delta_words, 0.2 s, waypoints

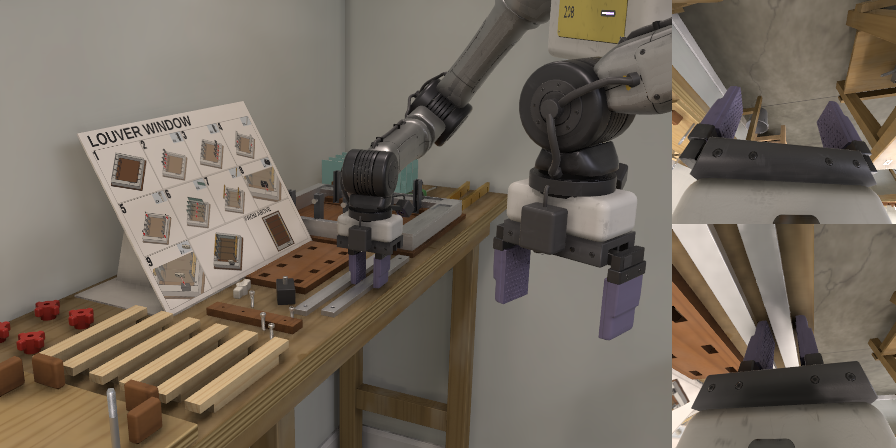R 54 436 1182, 0 100 0, 89 0 -46, 30. L 197 255 624, 0 100 0, 66 0 -75, 94. Base. Camera 453, 0 28 96, 100 0 0

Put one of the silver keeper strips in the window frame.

R right 0 tipaway 0 close 9 L right 0 B500500500
